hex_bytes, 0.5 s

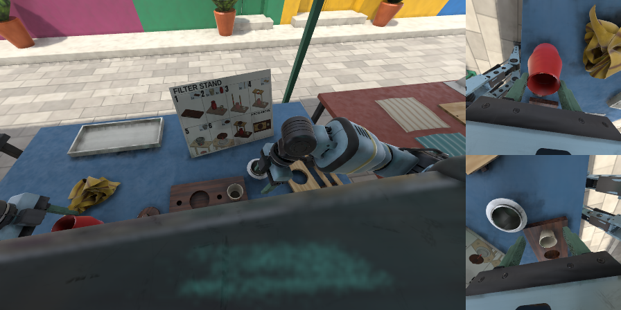R 96 471 224, -25 97 -5, 17 -1 -99, 75. L -466 472 81, 26 96 5, -16 -1 99, 58. Base. Camera 599, 0 83 56, 100 0 0

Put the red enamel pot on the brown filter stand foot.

80080080080080080051E2E18B76D987380E9CF969800800800
